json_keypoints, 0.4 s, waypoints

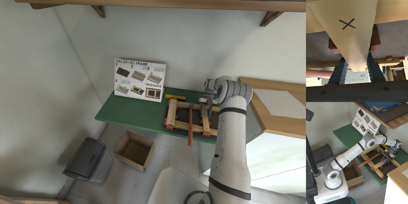R 578 92 866, -68 -20 -70, 28 -96 0, 37. Base. Head 29 47. Camera -7 188 1508, 60 33 -73, 49 -87 0
{"arm": {"points": [659.9, 116.6, 949.6, 569.7, 119.3, 865.5, 585.8, 64.8, 865.8]}, "base": [0.0, 0.0, 0.000], "head": [0.507, 0.821]}

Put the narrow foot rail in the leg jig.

{"arm": {"points": [659.7, 116.9, 949.9, 567.5, 127.3, 865.5, 588.1, 57.4, 865.9]}, "head": [0.509, 0.821]}
